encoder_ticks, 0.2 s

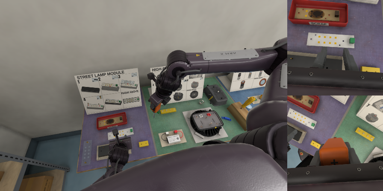R joints 97 63 -109 125 -67 -12 126, 417 -215 288, 20 9 -97, 39 -92 -1, 42. L joints 7 25 -76 100 43 -54 -152, 381 7 95, 62 -11 -78, -17 -99 0, 36. Torso joints 937. Base. Head -22 53. Camera 123 -28 818, 56 -23 -80, -37 -93 0
3147,2769,813,3472,1283,1907,3482,42,2123,2330,1185,3188,2539,1437,322,36,937,0,0,2048,1798,2651

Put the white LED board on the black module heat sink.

3149,2770,814,3473,1282,1908,3482,32,2145,2233,1222,3064,2456,1430,364,36,937,0,0,2048,1799,2650
